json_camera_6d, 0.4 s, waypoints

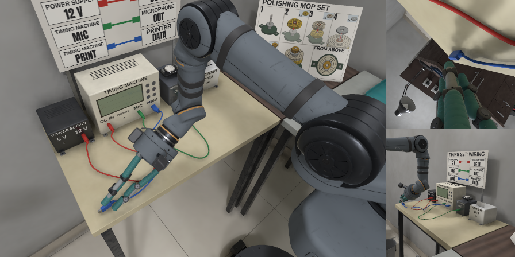R -203 179 609, -65 76 -7, 29 33 90, 20. Camera 633, 7 -66 -75
{"arm": {"position": [-0.203, 0.179, 0.609], "rotation": [-0.704, -0.563, 0.432, 0.291, 0.327, 0.899], "gripper": 0.020}}

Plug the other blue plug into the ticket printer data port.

{"arm": {"position": [-0.206, 0.185, 0.612], "rotation": [-0.704, -0.563, 0.432, 0.291, 0.327, 0.899], "gripper": 0.020}}
